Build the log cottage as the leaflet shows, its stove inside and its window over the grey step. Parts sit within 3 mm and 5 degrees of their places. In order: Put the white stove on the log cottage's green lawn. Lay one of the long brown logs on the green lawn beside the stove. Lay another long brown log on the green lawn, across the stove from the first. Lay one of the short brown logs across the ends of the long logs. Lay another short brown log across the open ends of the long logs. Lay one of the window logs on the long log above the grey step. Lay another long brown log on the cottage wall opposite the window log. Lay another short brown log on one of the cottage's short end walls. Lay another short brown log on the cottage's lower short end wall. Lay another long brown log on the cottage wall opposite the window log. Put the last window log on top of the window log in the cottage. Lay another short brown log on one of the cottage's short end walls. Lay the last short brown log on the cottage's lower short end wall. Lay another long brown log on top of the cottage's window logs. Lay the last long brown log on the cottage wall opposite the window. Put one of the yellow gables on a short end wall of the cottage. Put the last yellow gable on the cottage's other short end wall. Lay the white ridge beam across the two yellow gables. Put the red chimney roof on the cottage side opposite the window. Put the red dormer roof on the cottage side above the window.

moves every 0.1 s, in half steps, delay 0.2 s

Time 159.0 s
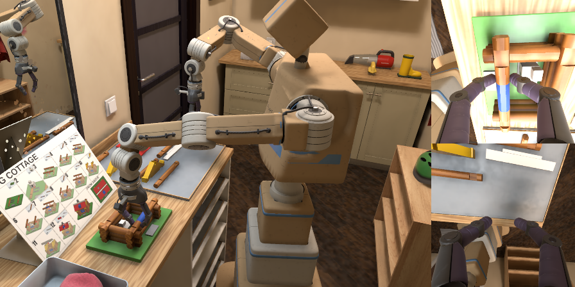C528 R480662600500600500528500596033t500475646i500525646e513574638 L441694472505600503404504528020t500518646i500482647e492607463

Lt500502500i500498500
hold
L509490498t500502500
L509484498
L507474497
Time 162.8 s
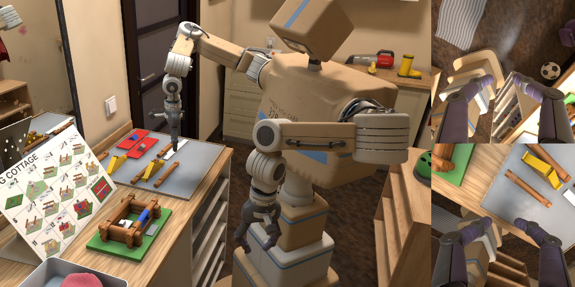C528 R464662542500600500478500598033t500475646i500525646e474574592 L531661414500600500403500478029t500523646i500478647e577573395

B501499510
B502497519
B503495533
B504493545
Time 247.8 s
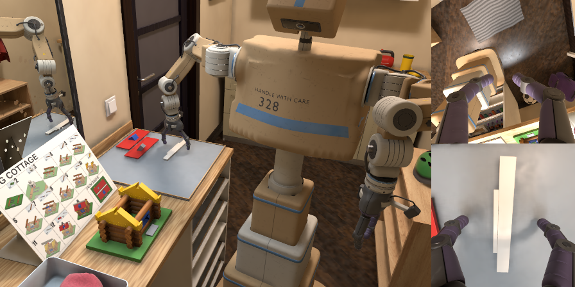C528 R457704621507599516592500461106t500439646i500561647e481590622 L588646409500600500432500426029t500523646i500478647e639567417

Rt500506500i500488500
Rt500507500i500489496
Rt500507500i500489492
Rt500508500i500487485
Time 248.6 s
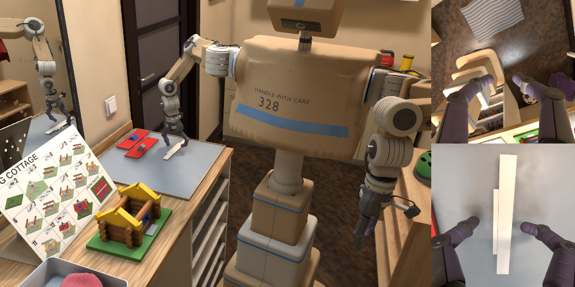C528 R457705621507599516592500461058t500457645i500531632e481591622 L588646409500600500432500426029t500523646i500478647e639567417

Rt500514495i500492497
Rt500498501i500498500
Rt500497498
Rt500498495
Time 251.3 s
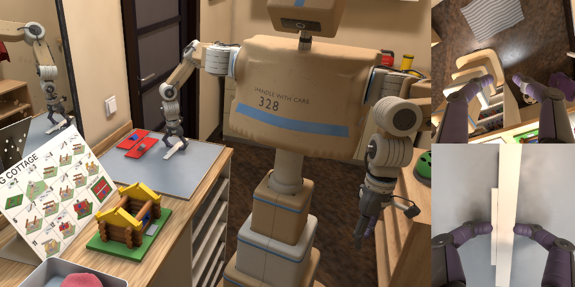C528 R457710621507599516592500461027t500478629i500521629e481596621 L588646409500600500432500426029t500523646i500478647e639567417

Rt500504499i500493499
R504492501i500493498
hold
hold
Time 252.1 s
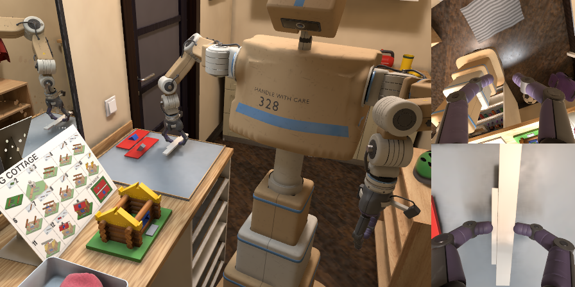C528 R457702620507598516592500461027t500478630i500522630e482590622 L588646409500600500432500426029t500523646i500478647e639567417

R483408428t500507497i500488495e463432483
R479428406t500508496i500487494e450460476
R474446391t500509496i500485493e431486466
R472464383t500510495i500484492e418504460
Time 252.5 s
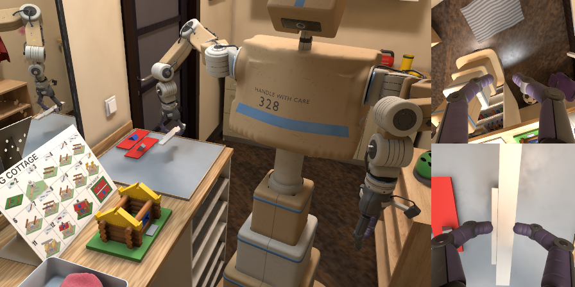C528 R454684608506598516592501461027t500478630i500521630e478576621 L589646409500600500432500426029t500523646i500478647e639567417

R470476380t500511494i500483491e405512443
R468484380t500512494i500482491e396506425
R472492381e402512416
R474496379e413534410
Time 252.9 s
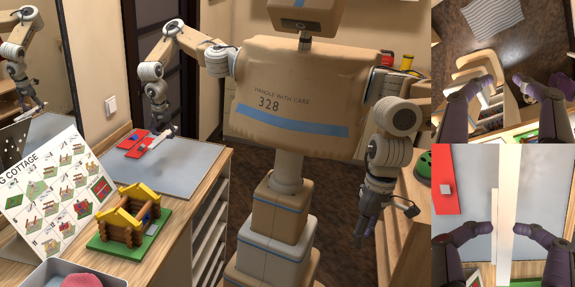C528 R447677583506598516592501461026t500478629i500521630e462575612 L588646409500600500432500426029t500523646i500478647e639567417

R476496379e427548411
R475492383t500510496i500484493
R485494418t500507498i500489496
R495494454t500505498i500492497
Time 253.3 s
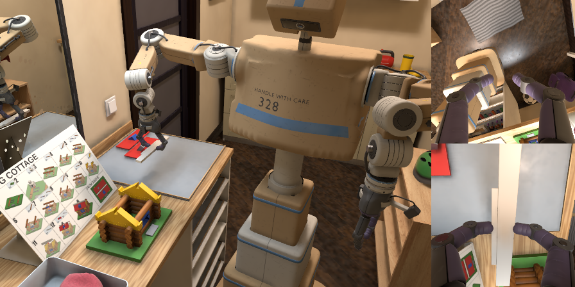C528 R441676556507598516592500461026t500478629i500521630e443581593 L588646409500600500432500426029t500523646i500478647e639567417

R499494471
R501496476i500491496
R499496473
R497494473e487504471
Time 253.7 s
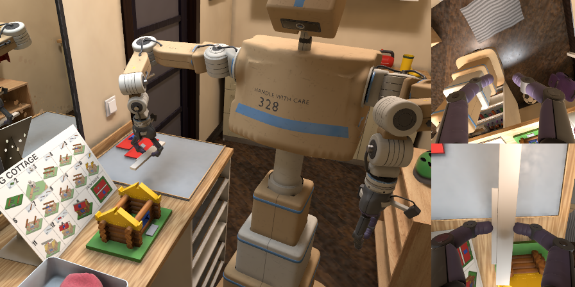C528 R439676546507598516592500461027t500478630i500521630e437585582 L588646409500600500432500426029t500523646i500478647e639567417

R497492473e487502471
R499494473e488492467 Le498500502
R500492465
R499482429
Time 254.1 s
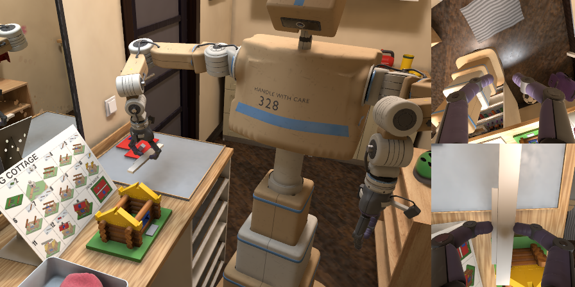C528 R438675540507598516592500461027t500478630i500521630e435586577 L588646409500600500432500426029t500523646i500478647e639566417

R506474395e479474388 Le500500500
R515466379e486452373
R521458380e499438376
R534452388e515438381
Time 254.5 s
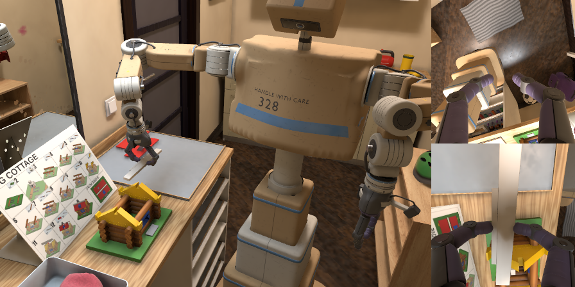C528 R438672522507598516592500461027t500478630i500521630e431583562 L588646409500600500432500426029t500523646i500478647e639566417

R540446396t500506498i500490496e525446393
R550440400i500491496e534446399
R556440409i500490496e540454410
R563436414i500491496e549450416
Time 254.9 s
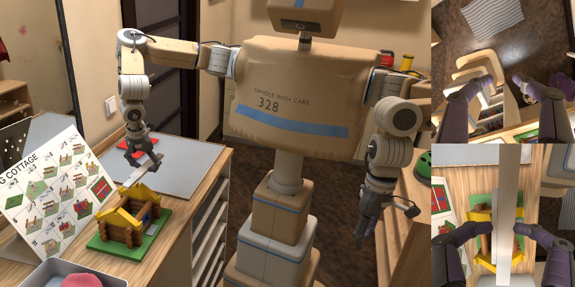C528 R445661498506598516592501461027t500478630i500521630e434570537 L589646409500600500432500426029t500523646i500478647e639566417

R563438427e550452428
R549450448i500490495
R532470471
R514484489i500491496
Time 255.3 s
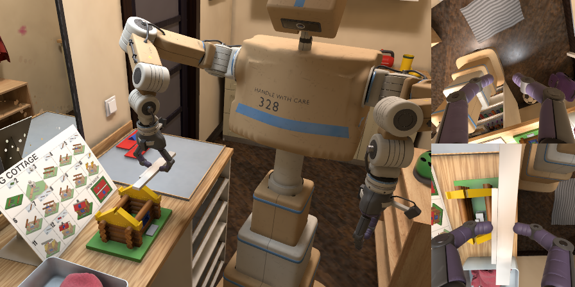C528 R458649480506599516592501461027t500478630i500521630e444559519 L589646408500600500432500426029t500523646i500478647e639566417

hold
hold
hold
hold
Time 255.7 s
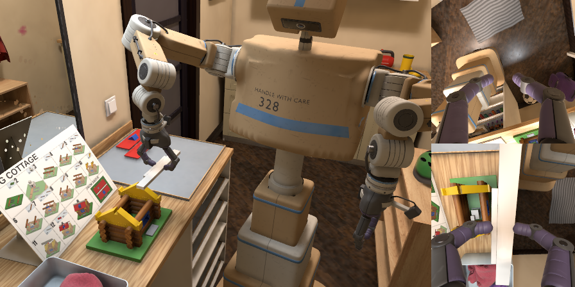C528 R461646477507599516592500461027t500478630i500521630e447557516 L589646409500600500432500426029t500523646i500478647e639566417

hold
R501498504
hold
R501498504
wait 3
R502504502e499518494 L502502502e496506499
R502518502e491550492 L502516502e496520499
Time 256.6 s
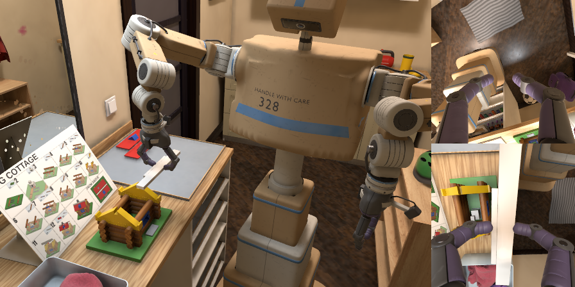C528 R461646477507599516592500461027t500478630i500521630e446557516 L589646409500600500432500426029t500523646i500478647e639566417

R502534502e489572494 L500534502e496536497
R500544502e493568493 L500546502e496546497
R502550502e500556492 L502550502e496550497
R502544502e501546494 L502544502e496546497
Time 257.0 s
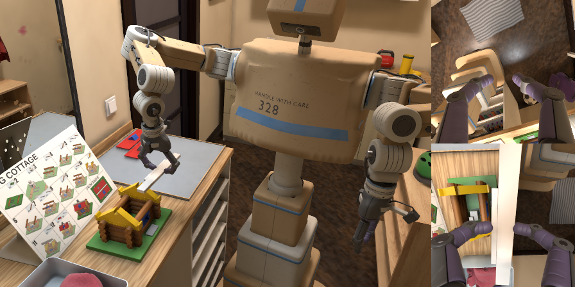C528 R461651477507599516592500461027t500478630i500521630e444566516 L589651408500600500432500426029t500523646i500478647e639570417

R501536504e501542494 L501536504e496542497
R502522502e503532496 L501522504e498532500
R502508502 L502508502
hold
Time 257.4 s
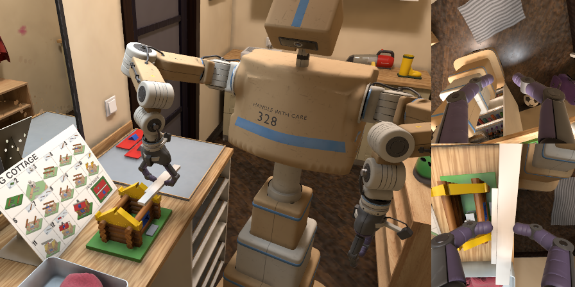C528 R461661477507599516592500461027t500478630i500521630e443577516 L589661409500600500432500426029t500523646i500478647e639580416

hold
hold
hold
B500500499
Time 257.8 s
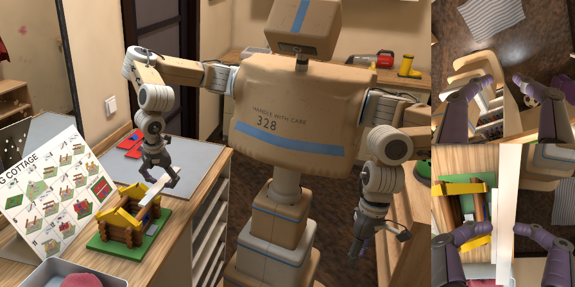C528 R461662478507599516592500461027t500478630i500521630e444579516 L589662409500600500432500426029t500523646i500478647e639582417

B500501492
B499502480
B498503468
B497504458
B497506447
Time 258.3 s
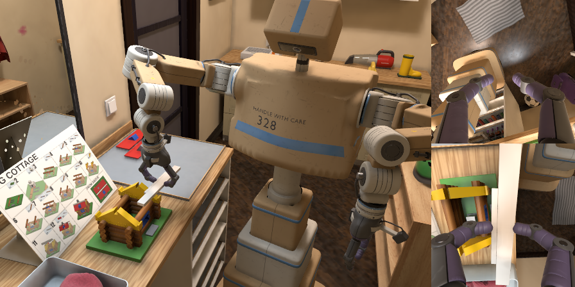C528 R460662480507599516591500458027t500478630i500521630e444579520 L586662408500600500430500428029t500523646i500478647e637582414

B497507437
B497507430
B496507427
B496507424
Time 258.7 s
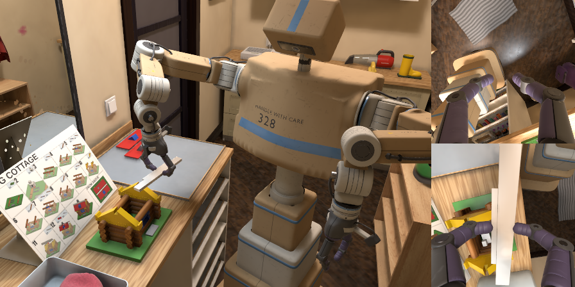C528 R457662498509599514583500445027t500478630i500521630e447579539 L570662407500600500420500440029t500523646i500478647e621582405

B496508422
B496508425
B496507429
B497506435
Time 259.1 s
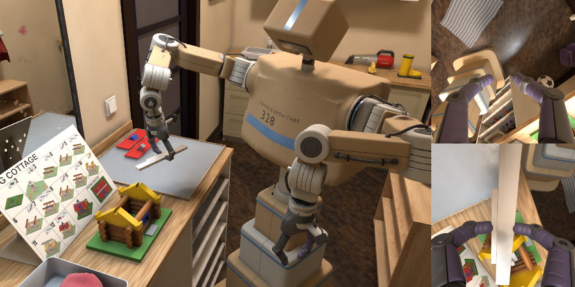C528 R458662523512599512569500427027t500478630i500521630e457579566 L547662409500600500408500460029t500523646i500478647e597582396

B497506442
B497505452
B498504462
B499503474
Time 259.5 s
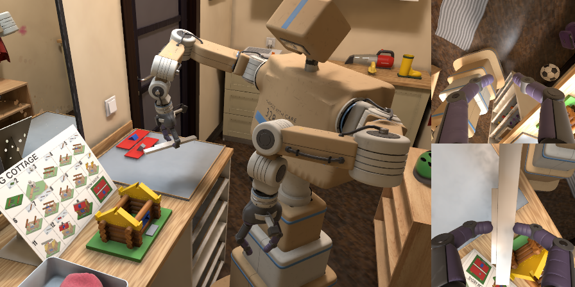C528 R463662545515599509553500415027t500478630i500521630e471579587 L528662415500600500402500479029t500523646i500478647e574582393

B499501486
B500500493
B501500488
B502499477
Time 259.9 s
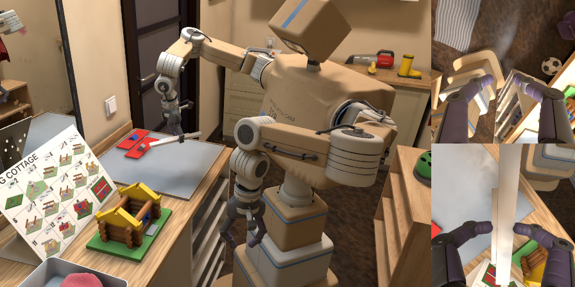C528 R466662554515599508545500411027t500478630i500521630e478579595 L520662419500600500401500487029t500523646i500478647e564582393

B504498464
B505498453
B506498444
B507497436
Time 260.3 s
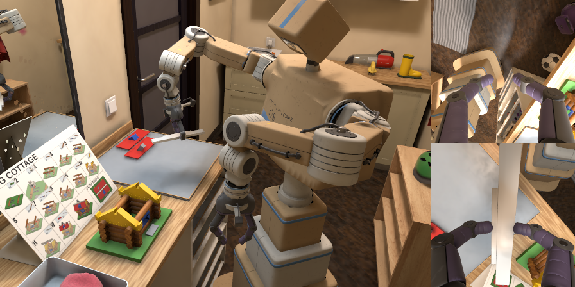C528 R468662561516599507539500408027t500478630i500521630e482579601 L512662423500600500400500494029t500523646i500478647e554582394

B508496429
B508496425
B508497423
B508497424
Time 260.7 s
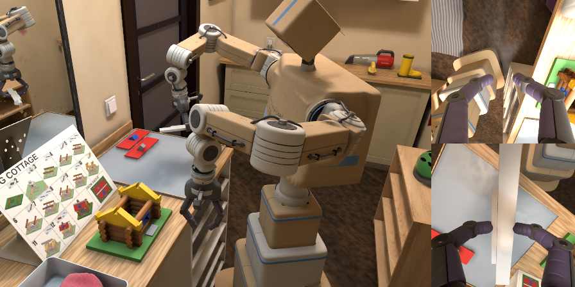C528 R474662582517599504521500402027t500478630i500521630e496579619 L492663438500600500401500513029t500523646i500478647e527582401

B508496425
B507496430
B506497438
B506498444
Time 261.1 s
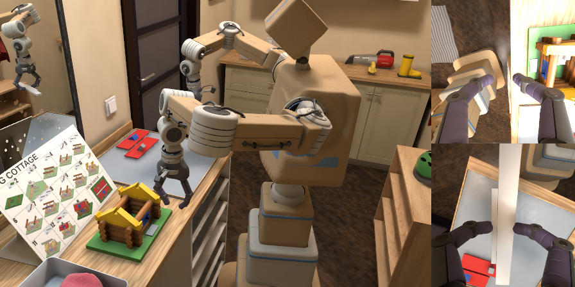C528 R487662605517599500498500400027t500478630i500521630e517579636 L471662461500600500406500535029t500523646i500478647e497582417

B505498454
B504498465
B502499478
hold
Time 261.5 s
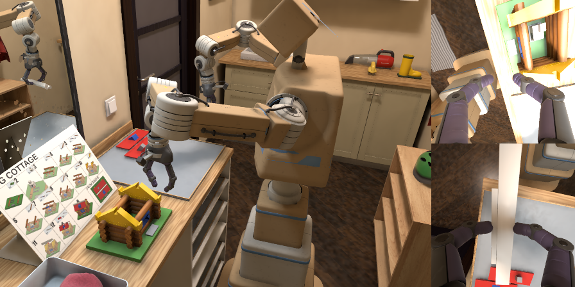C528 R500662619517599497481500402027t500478630i500521630e534579645 L460662480500600500414500551029t500523646i500478647e478582432

hold
hold
hold
hold
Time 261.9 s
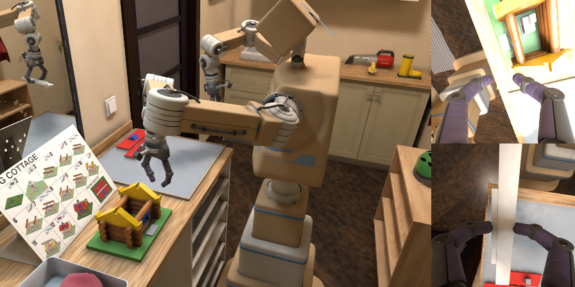C528 R504662622517599496477500403027t500478630i500521630e538579646 L458662485500600500416500554029t500523646i500478647e474582436

hold
hold
R498482489495500505500e508488502 L504482509504494501500t500499500i500504499e503486505
R493468474489502514500e521476506 L506464523508484502500t500492498i500513496e507468507
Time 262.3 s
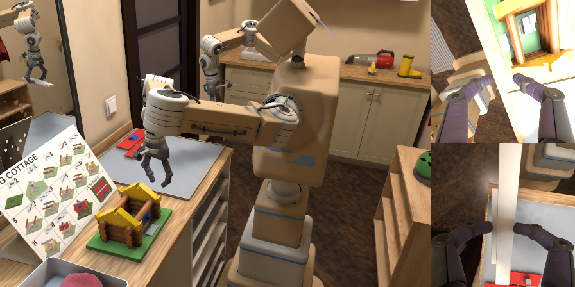C528 R503662622517599496477500403027t500478630i500521630e538579646 L458662485500600500416500554029t500523646i500478647e474582436

R482468448479504526500e537478519 L513456549514470503500t500497499i500506498e509456516
R472474425469506537500t500507497e547500533 L518454577520458504500t500490497i500514495e508452524
R467482414463506544500t500508496i500489496e545532543 L519460591524452503500t500503501i500494502e508458532
R462490409461506545500t500509495i500487494 L518466597527450499500e502474533
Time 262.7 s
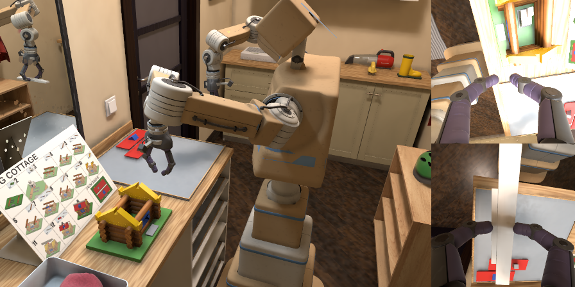C528 R499657614502599485477486404027t500478630i500521630e543575648 L459656493498600507408495539016t500518645i500486644e476576437

R461494407461508545500t500510495i500485494 L518470599527450497500
R461494405460508547500t500511494i500483492 L518472597527450495500t500502501
R462496403460506549500t500512494i500482491 L518474597530450492500
R463496405460506547500 L518474597530452492500
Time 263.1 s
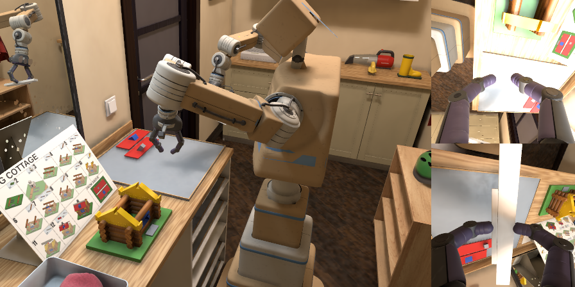C528 R490655593470587460482454413026t500478630i500521630e551583656 L462649514492597523400492501023t500520645i500481646e476569444

R463496407460508547500 L520474597531454490500
R461496405460508547500e489598494 L520474597531454488500
R461498407463508546500e480612478 L518474595531456486500
R462500409465508544500e477624463 L517474591529460485500
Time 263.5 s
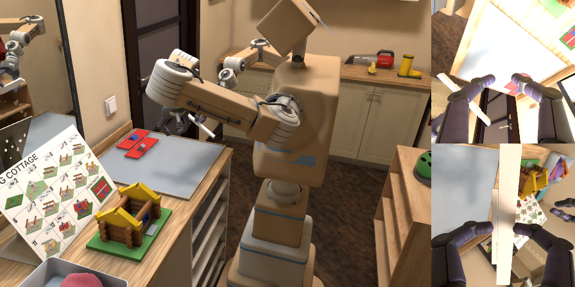C528 R481654573443558441499428431026t500479629i500521630e552599659 L466643536488591540406502465024t500521646i500480646e474571454

R472500434476508530500e479596461 L515480568520474490500
R482500454486506518500e480562466 L512486545511486494500
R493500474e487528481 L506492522
R498498489497502504500
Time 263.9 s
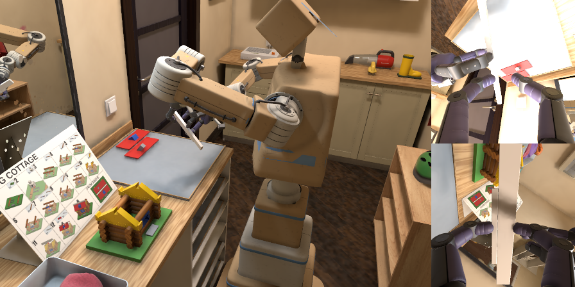C528 R473653556430529435515417446026t500479629i500521630e547620653 L469639554484584551418518445024t500521646i500480646e473573464

Rt500508496i500487494 L502496498502500500500
Rt500505498i500491497
L501498496
hold
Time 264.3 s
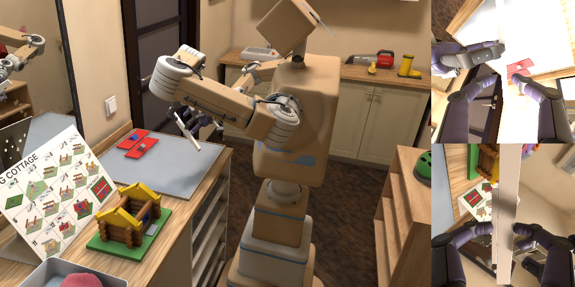C528 R472653554428526435517416448026t500478630i500521630e546624650 L469638557484583553419520444024t500521646i500480646e473573467

R500498498
R501498496
hold
hold
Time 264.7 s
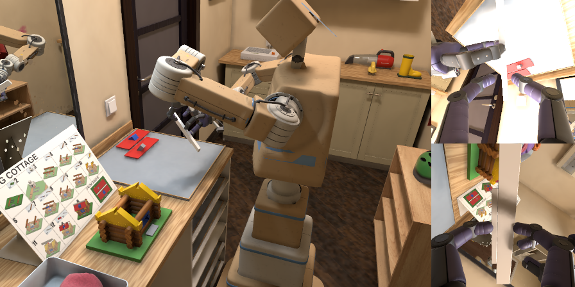C528 R472654554428526435517416448027t500478630i500521631e546624650 L469638556484583553419520444024t500521646i500480646e473573466

hold
L499512506500498498500
L493526513
L493528517502498498500
L497524514
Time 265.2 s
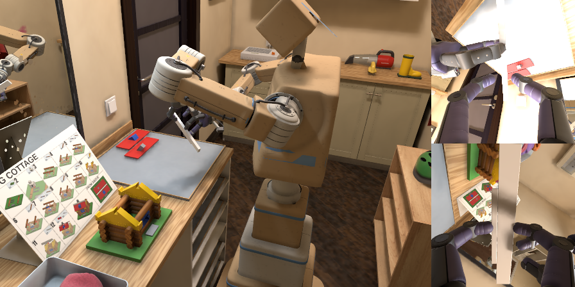C528 R472654554428526435517416448027t500478630i500521631e545624650 L469639557484583553420520444024t500521646i500480646e473574467

L498516508
L499506504
hold
hold
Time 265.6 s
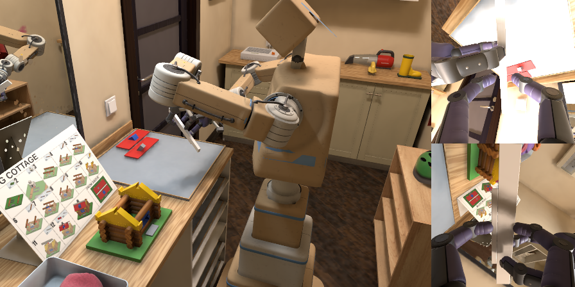C528 R472654554428526435517416448027t500478630i500521631e545624650 L467645560484583553420521444024t500521646i500480646e472578470

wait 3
L503498496
hold
L503498496
hold
hold
Lt500495500i500504500
hold
Lt500495500i500504500
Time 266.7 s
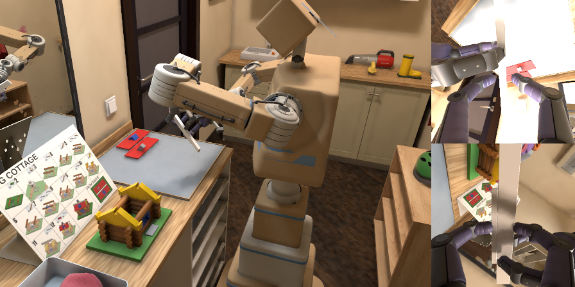C528 R472654554428526435517416448027t500478630i500521631e545624650 L467646560484583553420521444024t500521646i500480646e472578470

Lt500495500i500504500
Lt500495500i500504500
Lt500495500i500504500
Lt500495500i500504500
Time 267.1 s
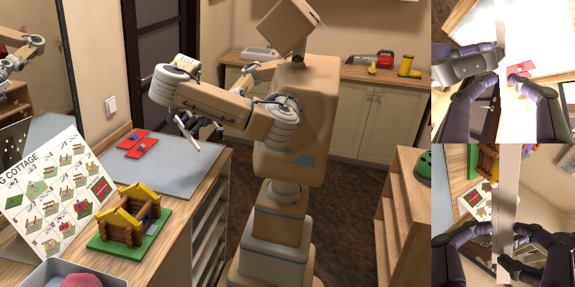C528 R472654554428526435517416448027t500478630i500521631e545624650 L467646560484583553420521444014t500515646i500484646e472578470

Lt500499500i500501500
Lt500488494i500519491
Lt500476486i500536478
Lt500468477i500545465
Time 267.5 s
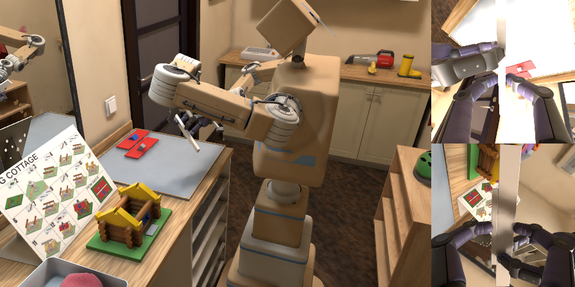C528 R472654554428526435517416448027t500478630i500521631e545624650 L467646560484583553420521444008t500511647i500487647e472578470

Lt500469478i500544466
Lt500469479
hold
hold
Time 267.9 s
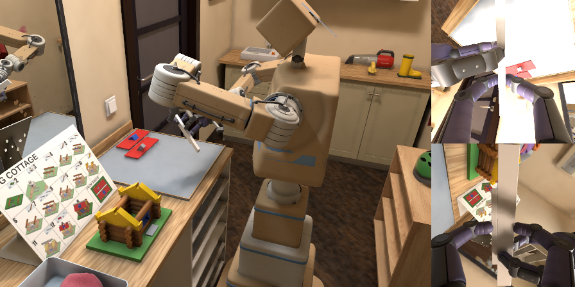C528 R472654554428526435517416448027t500478630i500521631e545624650 L467646560484583553420521444003t500508645i500489645e472578470

hold
Rt500503499i500495498
Rt500499500i500499500
Rt500498500i500502500
Rt500496500i500504500
Rt500492500i500508500
Ri500508500
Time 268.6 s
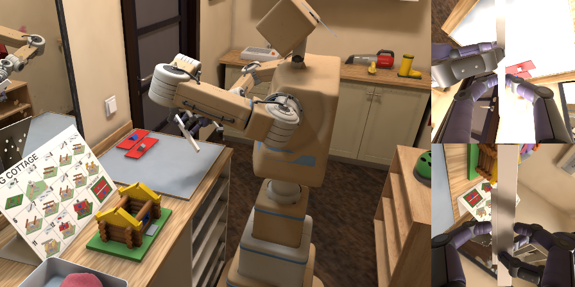C528 R472654554428526435517416448030t500476630i500522631e545624650 L467646560484583553420521444003t500508645i500489645e472578470

Rt500496500i500505500
hold
R506496503
R515492509
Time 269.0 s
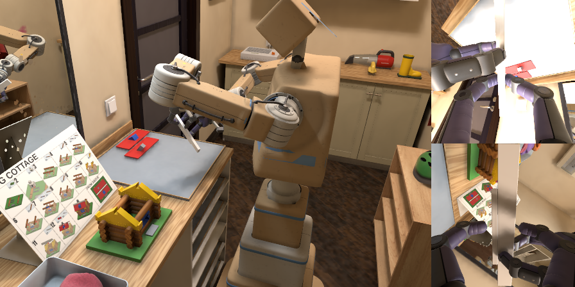C528 R472654554428526435517416448045t500469630i500530631e545624650 L467646560484583553420521444003t500508645i500489645e472578470

R528488522
R548482538
R551474553507498493500 L500490492498502502500
R540470558518498479500 L494480478495506505500
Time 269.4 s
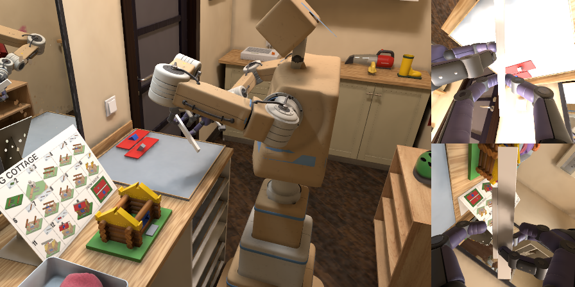C528 R475652557428526436517416448045t500469630i500530631e549623653 L467646560484583553420521444003t500508645i500489645e472578470

R530476569529498467500 L482482454490512510500
R526496578536500460500e511382516 L468496425482522519500
R528510589541500455500 L457510404475528524500
R528518589542500453500 L458522400474530521500
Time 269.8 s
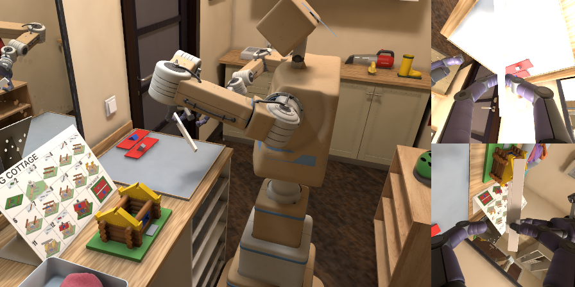C528 R484648570433542439507421439045t500469630i500530631e558608661 L465643556483585551417516447003t500508645i500489645e472576467

R528518589542502453500 L458526400472532521500
R528520587544502453500 L460528403472532521500e504496458
R530520589544500453500 L458530400470532521500e506496460
R529520585541500455500 L460530403470534519500e505500462
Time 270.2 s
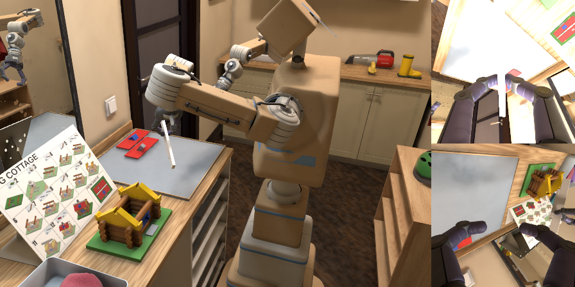C528 R490653589452576456485444419045t500469630i500530631e559590661 L456648535479590538406492466003t500508645i500489645e473574455

R528522587544502453500 L458530400470534517500e505504464
R529522585543502455500e436454449 L458530402469534514500
R527518572533500464500e452458454 L459536405469534512500
R520512555521500477500 L462544411471532511500
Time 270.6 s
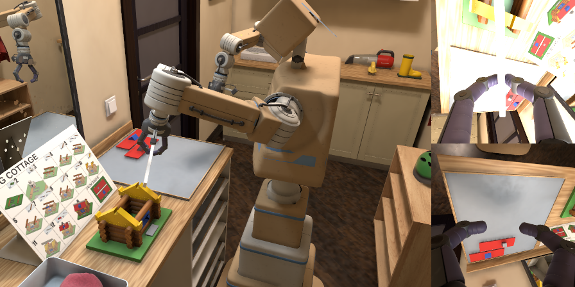C528 R497658609481597483472478407045t500469630i500530631e551580655 L446655513474594524403475495003t500508645i500489646e474574445

R514506535512502490500 L473544430476524510500
L486538459484514507500
R505498505502500498500 L496526481493508503500
R502498500
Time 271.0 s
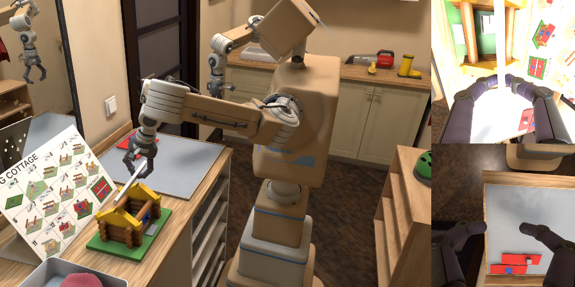C528 R501662622499600499469499405045t500469630i500530631e545575650 L438665494471595511408469522003t500508645i500489646e475577439

hold
R502498498
Lt500470480i500545465
hold
